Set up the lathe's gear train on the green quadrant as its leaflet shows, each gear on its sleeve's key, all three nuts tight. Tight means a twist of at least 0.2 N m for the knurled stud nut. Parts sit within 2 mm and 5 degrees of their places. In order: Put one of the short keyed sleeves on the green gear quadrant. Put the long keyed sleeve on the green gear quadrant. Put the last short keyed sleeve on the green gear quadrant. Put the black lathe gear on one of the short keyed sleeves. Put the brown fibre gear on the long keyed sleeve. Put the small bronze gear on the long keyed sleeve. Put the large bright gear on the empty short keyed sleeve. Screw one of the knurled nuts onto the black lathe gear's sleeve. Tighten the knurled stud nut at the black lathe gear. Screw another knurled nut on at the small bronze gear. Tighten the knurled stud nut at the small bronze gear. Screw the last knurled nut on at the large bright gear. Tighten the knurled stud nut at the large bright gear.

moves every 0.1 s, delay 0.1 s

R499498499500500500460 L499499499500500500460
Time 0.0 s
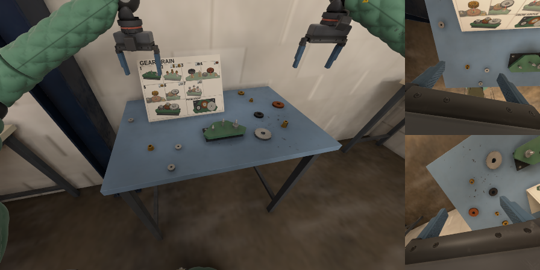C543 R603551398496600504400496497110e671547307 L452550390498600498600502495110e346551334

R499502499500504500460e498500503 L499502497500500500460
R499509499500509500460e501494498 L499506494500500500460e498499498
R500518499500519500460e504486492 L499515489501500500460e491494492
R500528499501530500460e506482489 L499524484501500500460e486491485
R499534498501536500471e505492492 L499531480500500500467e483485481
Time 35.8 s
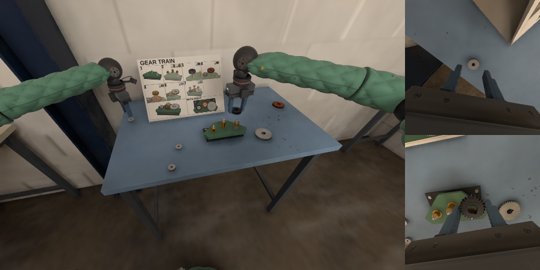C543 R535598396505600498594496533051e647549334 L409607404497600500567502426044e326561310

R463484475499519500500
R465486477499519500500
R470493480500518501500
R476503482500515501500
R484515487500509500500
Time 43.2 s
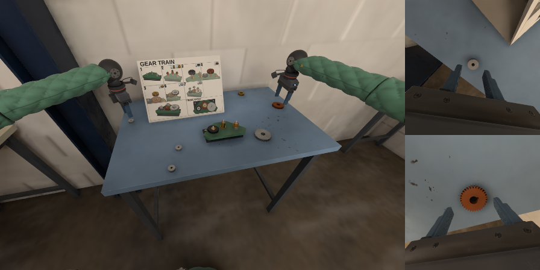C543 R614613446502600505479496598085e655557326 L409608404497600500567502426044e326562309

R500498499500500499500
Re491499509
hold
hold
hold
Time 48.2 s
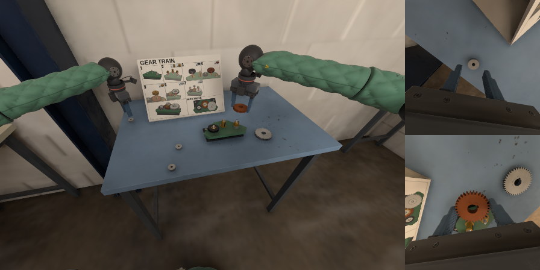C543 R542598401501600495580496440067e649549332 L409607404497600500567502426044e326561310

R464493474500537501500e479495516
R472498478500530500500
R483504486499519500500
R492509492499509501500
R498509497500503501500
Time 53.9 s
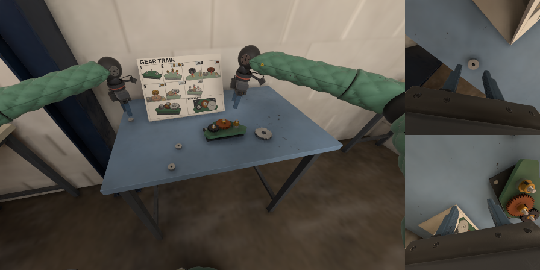C543 R541602419482598497498497400060e645554335 L409606404497600500567502426044e326561310

R525506544502515505500
R525506543502514505500e490507507
R524506544503514506500
R524506544503514506500
R524509543503514505500
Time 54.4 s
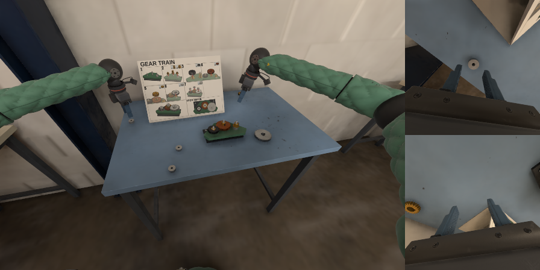C543 R554608443472596506471497404060e644560336 L409609404497600501567502426044e326562309

R523505544504515505500
R523505544504515504500
R519504544504513504500
R512502544504511504500
R505501543503507502500
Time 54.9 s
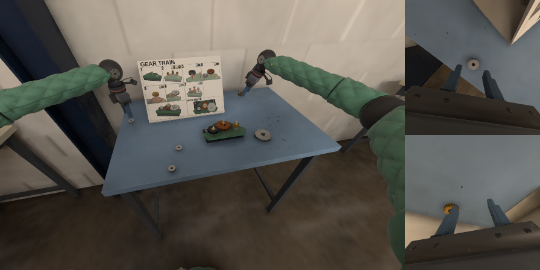C543 R566612467466592518447498415060e637563341 L409609404497600500567502426044e326562309

R499501540502503500500
R495500529
R495499517
R498497507
hold
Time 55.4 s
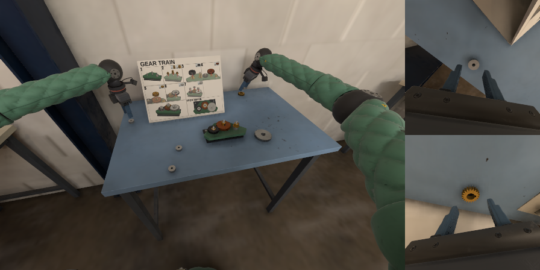C543 R567613485466591523442498419060e622563350 L409609403497600500567502426044e327561309

R501498499
hold
R500500499 Le504508506
R501504499
R501509499
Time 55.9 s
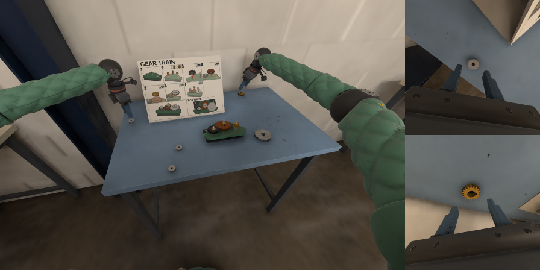C543 R566612486466591523442499419060e621562351 L409608404497600501567502426044e326561309

R501515498
R501522496
R501519497
R501511498
R501505498
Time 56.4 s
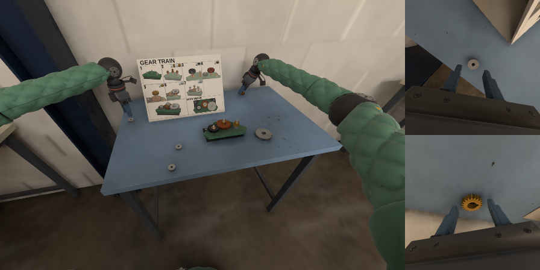C543 R566620486466591523442499419060e621566350 L409607404497600500567502426044e326561309

hold
hold
R500498499500500500460
R500498499500500500460
R501498499500500500460
R502498499500500500460
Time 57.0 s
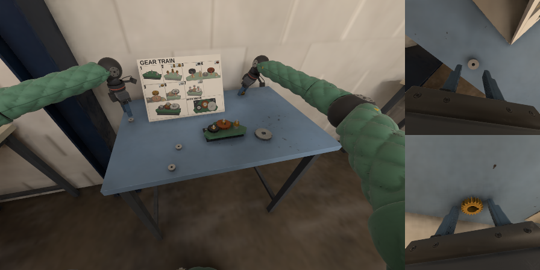C543 R566622486466591523442499418052e621567350 L409607404497600500567502426044e326561309

R501498499500500500490
R501498498500500500490
R501497498500500501490
R501492499
R500485498
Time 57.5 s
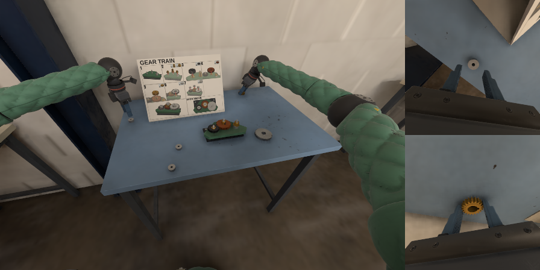C543 R566622486466591523442498418042e621567350 L409607404497600500567502426044e326561309

R498475494500498500500
R495469487500495500500
R489474472501489500500
R485484460500484500500
R484490453500481500500
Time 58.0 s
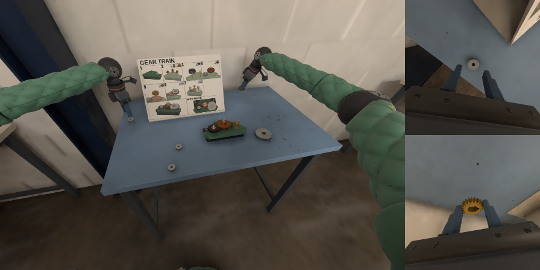C543 R563610478464591520452500412042e626563348 L409607403497600500567502426044e327561309

R482490453499481501500
R480490453499481501500
R479490454499480500500
R480491453500480500500
R481491453499481501500
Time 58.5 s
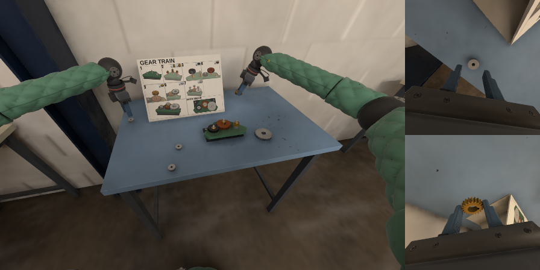C543 R552605453460591505486500401042e638564340 L409607404497600500567502426044e326561309

R482491452499481501500
R480491451499480500500
R480491452500480500500
R481491453500481501500
R481491453499481500500
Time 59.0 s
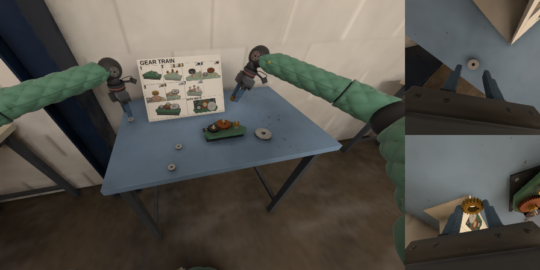C543 R541601428460591491521500402042e644565336 L409607404497600500567502426044e326561309

R481491453499481500500e498498502
R481490453499480500500e498498502
R481490453499481501500
R480490452499481501500
R482491454500481500500
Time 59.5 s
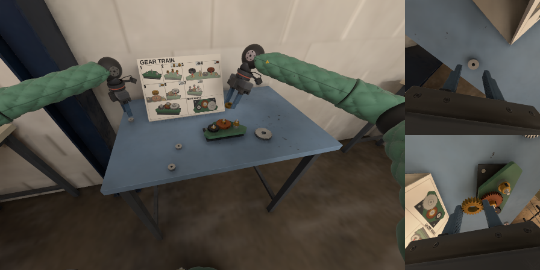C543 R530596403466591478554499416042e646563334 L409606404497600500567502426044e326561310

R485495461500484500500
R488500470499488500500
R494507483499493500500
R498510493
R501507498
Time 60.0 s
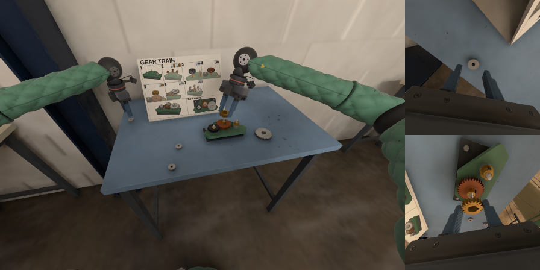C543 R523597388472591470571499430042e646564335 L409607404497600500567502426044e327561310

hold
hold
hold
R500502500
R500507500500499500500
R500508500
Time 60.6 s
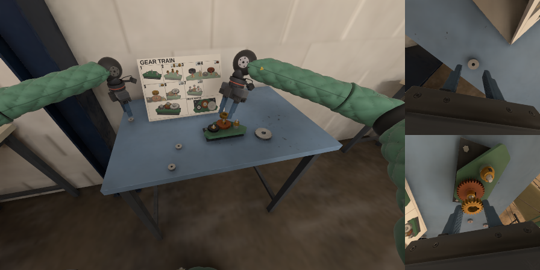C543 R523599388472591470571499430042e645565335 L409606404497600500567502426044e327561310

R500506499
R501502499
hold
R501498499
hold
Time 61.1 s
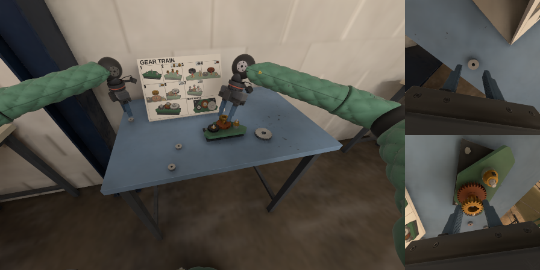C543 R523602388473591470572499430042e645567335 L409606404497600500567502426044e327561310

hold
R501500499
R501501498500501501500
R502501498
R502501499
R501502499
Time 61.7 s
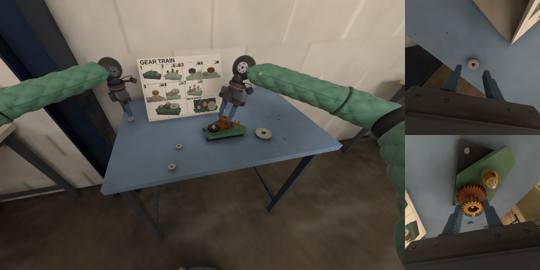C543 R523603388471591470571499430042e646567334 L409606404497600500567502426044e327561310

R501502499
R501501499
R501501499
R501502499
R502504499
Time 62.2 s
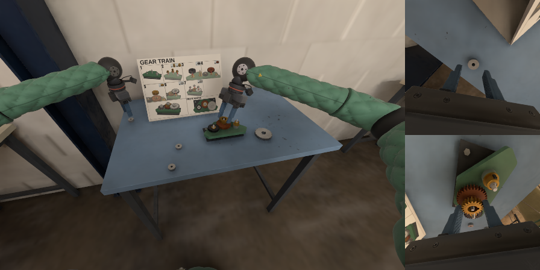C543 R523605388472591470571499430042e646568334 L409607404497600500567502426044e327561310

R502504499
R501504499
R501502499
hold
hold
R501499499500500500515
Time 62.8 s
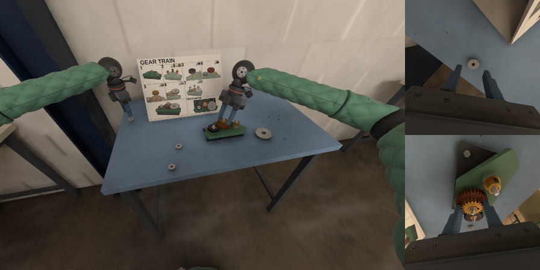C543 R523607388471591470571499430042e646569334 L409606404497600500567502426044e327561310

R501498499500500500509
hold
R501497499
R501493499
R502486498
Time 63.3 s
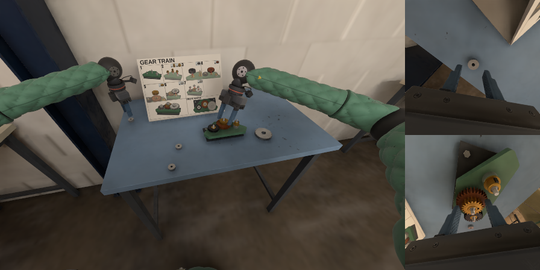C543 R523607388472591470571499430051e646569334 L409607404497600500567502426044e327561310

R505478498501500499500
R511476498502501498540
R522487497503502496540
R533501495505503494540
R539508494505503493540
